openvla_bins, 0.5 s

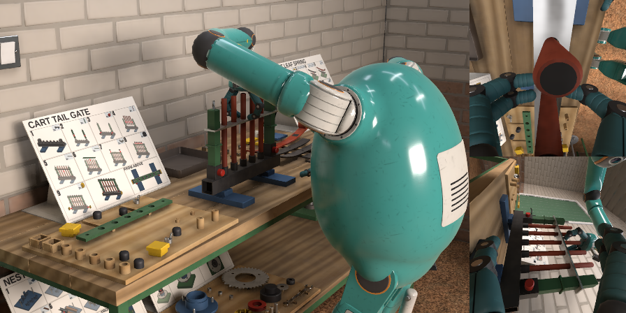R 234 -15 2076, -75 -3 -66, 28 -92 -28, 126, tips 0 -75 146, 12 74 147, -12 74 147. L 24 -111 2020, 1 96 28, 82 16 -56, 31, tips 0 26 130, 12 -22 132, -12 -22 131. Base. Camera 1523, -1 -96 -28

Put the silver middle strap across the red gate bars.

128 128 128 128 128 128 255 128 128 128 128 128 128 128 128 128 128 130 129 128 128 128 32 128 128 128 128 128 128 128 128 128 128 128 128
